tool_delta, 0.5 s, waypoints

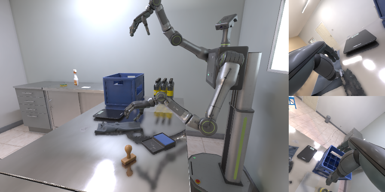R -32 -187 1172, 0 100 0, -97 0 24, 114, tips 18 -13 147, 25 124 148, 5 125 149, -15 125 145, -33 123 122. L -94 391 909, -47 88 -4, 88 47 8, 40, tips 18 -27 148, 25 -85 149, 5 -85 149, -15 -85 144, -33 -87 130. Camera 426, 0 25 97, 100 1 0

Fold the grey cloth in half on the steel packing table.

R500500500500500500500 L500511503500500500499t500500500i500500500r500500500l500500500
